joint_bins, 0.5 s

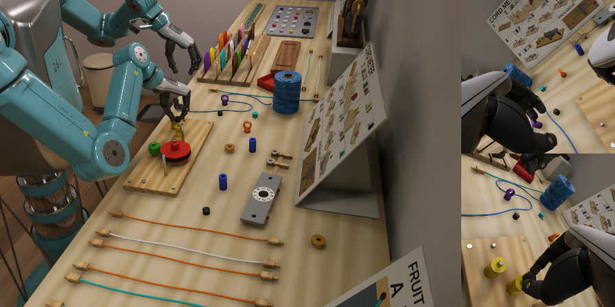R joints 36 3 -64 110 -2 -98 54, 392 54 81, 0 0 -100, 98 21 0, 4, tips 17 33 124, 16 59 125, 6 45 63. L joints 31 41 -29 135 36 -92 34, 425 189 163, 0 -1 -100, -96 29 0, 32, tips 15 -23 124, 22 -70 125, 4 -71 125. Torso joints 326. Base. Camera 376 -909 643, 14 79 -59, 98 -18 -1

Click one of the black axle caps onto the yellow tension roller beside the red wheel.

126 129 127 126 127 132 129 0 128 128 128 128 128 128 128 128 128 128 128 128 128 128 128 128 86 128 128 128 128 128 128 128 128 128 128 128 128 128
